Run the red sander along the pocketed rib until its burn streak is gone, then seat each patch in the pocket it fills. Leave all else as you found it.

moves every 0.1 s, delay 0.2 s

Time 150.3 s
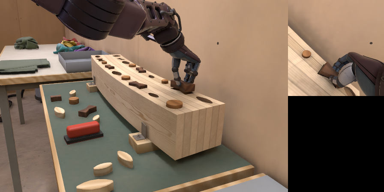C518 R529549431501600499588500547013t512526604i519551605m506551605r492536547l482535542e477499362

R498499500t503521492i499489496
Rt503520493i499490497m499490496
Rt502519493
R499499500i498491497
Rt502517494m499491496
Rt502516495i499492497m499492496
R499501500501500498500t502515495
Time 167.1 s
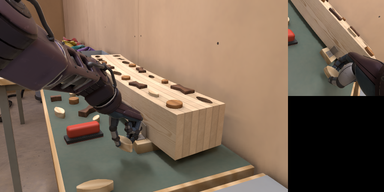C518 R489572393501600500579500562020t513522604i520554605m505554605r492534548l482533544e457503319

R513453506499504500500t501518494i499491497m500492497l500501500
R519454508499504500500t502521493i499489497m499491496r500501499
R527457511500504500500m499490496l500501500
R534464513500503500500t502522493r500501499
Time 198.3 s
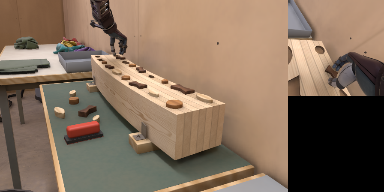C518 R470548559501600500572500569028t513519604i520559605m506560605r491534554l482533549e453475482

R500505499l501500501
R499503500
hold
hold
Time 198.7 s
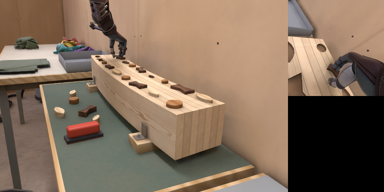C518 R470550559501600500572500569028t513519604i520559605m505560605r491534555l482533550e453476482

R494493493t500494500i500508500m500507500e503492494
R489486485t500482500i500522499m500518500
R481481475500501500500t500480500i500522499m500519500
R475481467t500485500i500514500
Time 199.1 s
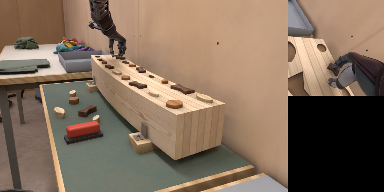C518 R468547556501600500572500569040t513513604i520567605m505566605r491534555l482533550e454474480

R470484461499502500500i500504500
R468489458499502500500
R466493457499502500500
R466498456e499496470
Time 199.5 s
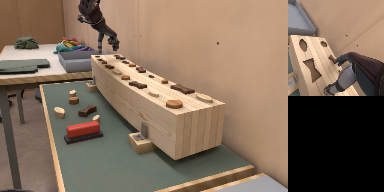C518 R456540539501600500574499567069t513498604i520581605m505579605r491534555l482533550e456471466

R466504457500502501500e498497474
R467510459500502501500
R470518461499502500500
R473527463499502500500
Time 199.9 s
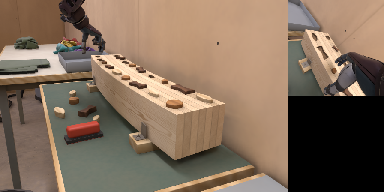C518 R442543522501600500576499565069t513498604i520580605m505580605r491534555l482533550e455471455

R476536468
R479543473500502501500
R483547479
R487547484500502500500e494525511
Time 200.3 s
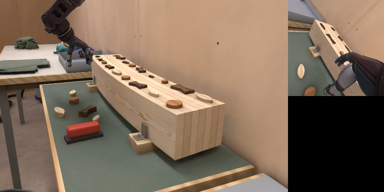C518 R433556510501600500577500564069t513498604i520580605m505580605r491534555l482533550e453478452

R491545490499502500500
R494540494
R496531497500501500500
R498522499
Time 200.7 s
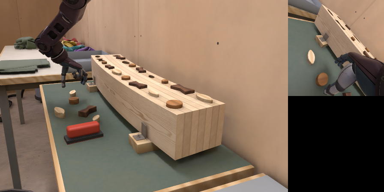C518 R429575505500600499579500562069t513498604i520580605m505580605r491534555l482533550e450489457

R499512500
R499505501
R499502501
hold
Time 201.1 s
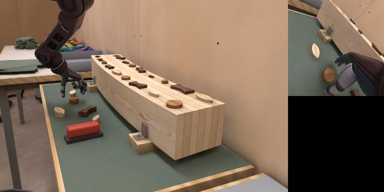C518 R429581505501600500579500561069t513498604i520580605m505580605r491534555l482533550e448493458

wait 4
R500500501
hold
hold
hold
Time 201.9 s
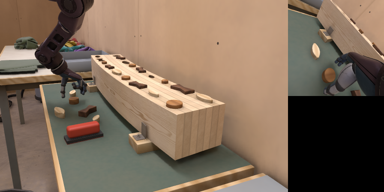C518 R429581505501600499579500561069t513498604i520580605m505580605r491534555l482533550e448493459

R499508501t500512500i500487500m500488500
R498515501
R498514501t500511500i500487500m500488500
R499508501t500510500i500495500m500495500
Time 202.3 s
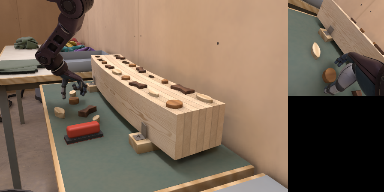C518 R429584505501600499579500561052t513506605i520571605m505571605r491534555l482533550e447495460

Rt500504500i500495500m500495500
Rt500503500i500496500m500495500
Rt500499500i500499500m500499500
Rt500505499i500498500m500498500
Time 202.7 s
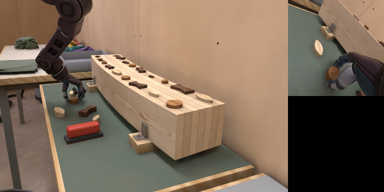C518 R429587505501600499579500561038t513513605i520564605m505564605r491534555l482533550e446496460

R499494500t501513498i499495499m500496499r500500498l500500498
R499487500t501519496i499491499m500491498e505491499
R500479500r500500498
R500475501t501517496i499490498m500490497r500500498l501500498
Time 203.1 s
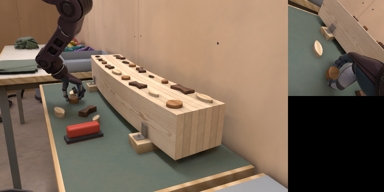C518 R429583505501600500579500561034t513517604i520563605m505563605r491534554l482533548e447495460

R500482500r500500498
R499492501t501515497i499491498m500491498r500500498l501500498
Rt501513497i499493499m500493498r500500498l500500498
R499500501t501512498i500494499r500500498
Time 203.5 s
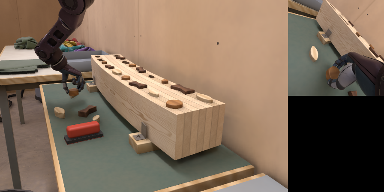C518 R429577505501600499579500561033t513516604i520562605m505563605r491534552l483533547e449490458

Rt500511498i500495499m500495499r500500498l500500498
Rt500510498r500501498
R499493501t500508499i499496500m500496499r500501498l500501498
R500480504r500501498l500501499
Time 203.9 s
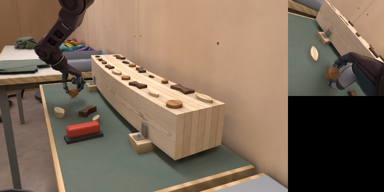C518 R429577505501600499579500561034t513516604i520562605m505563605r492534550l482533544e449490458

R503467510
R507458517t501508499r500501499l500501500
R510456525t501507499i500497499m500497499r500501500e509476502
R513456533t501506499l500500501
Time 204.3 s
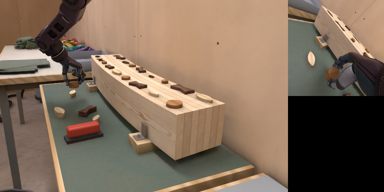C518 R431565509501600500579500561034t513515604i520562606m505563605r492535548l482534543e451484456

R516460538i500498499r500500501
R518463540t500508499i499497499m500496499
R519468542t500512498i499495499m500495499
R519473544t501516497i499493499m500493498r500500499l500501499e504488523
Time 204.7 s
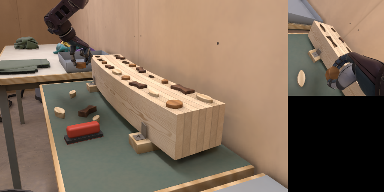C518 R438548524501600499579500561035t513515604i520562605m505563605r492536549l482534544e454476460

R520476547t501516497i499492499m500492498e502489530
R519480548
R520483549t501514497i499493499r500501499
R522486551t501512498i499494499m500494499
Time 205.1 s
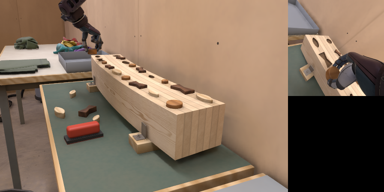C518 R447538545500600499579500561033t513516604i520562605m505563605r492536548l481535543e455472471

R524489552t501510498i499495499m500495499
R525494551t500508499i500496499m500496499e491497539
R524501551t500507499e487500543
R521509550t500506499i500497500r500499501
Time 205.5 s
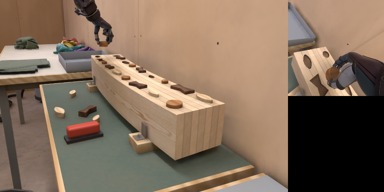C518 R457534564500600499579501561034t513516604i520562605m505563605r492536547l481535543e453471487

R516518543t500507499l501499501
R511526532t500508499
R507528520
R504525509t500507499
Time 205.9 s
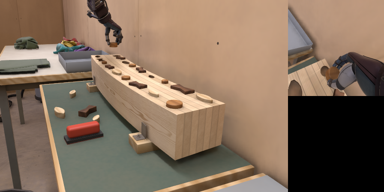C518 R465540582500600499579501561034t513515604i520562605m505563605r492536548l482534544e445475504

R502517502m500497499
R501509499t500505499r500500501l500500501
R500504498i499498499
hold
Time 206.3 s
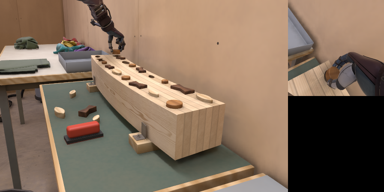C518 R466548585500600499579500561035t513515604i520562606m505563605r492535549l482534544e441480508

R499500499t501508499i499497499m500496499
Rt501513498i499494499m500494499
Rt502518497i499492499m500491498r500500499l500500499
Ri499491499r500500498l500501499
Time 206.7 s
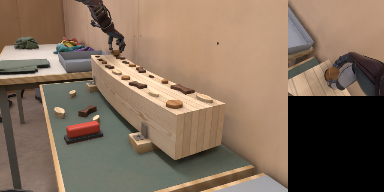C518 R466548584501600499579500561034t513515604i520562605m505563605r492536549l482534545e441480508

Rt501516497i499492499
R498499499t500512498i499494499m501494498r500501498l500501499
Rt500509499i499496499m501495499
Rt500506499i500497499m501497499
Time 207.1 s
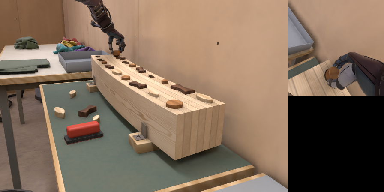C518 R466549584501600499579500561033t513516605i520562605m505562605r492536548l482535544e441480508

Rt500505499i500498499r500499501l501499501
Rt500504499i500498500m500498499r500499502
Ri499499500r500499503l501499502
R499501500t500508499i499497500m500496499
